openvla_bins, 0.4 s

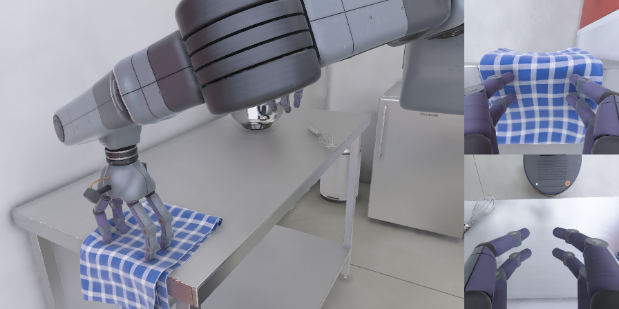R 154 -147 1083, 4 93 36, -53 32 -79, 42, tips 22 -31 176, 22 30 176, -22 30 176, -22 -30 176. L -202 177 778, 4 93 36, -85 -16 51, 100, tips 22 60 176, 22 -60 176, -22 -60 176, -22 59 176. Camera 453, -4 -93 -35

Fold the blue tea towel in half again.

128 128 128 128 128 128 71 128 128 128 128 128 128 128 128 128 128 128 128 130 127 130 128 128 128 169 128 128 129 128 128 128 128 128 128 128 128 127
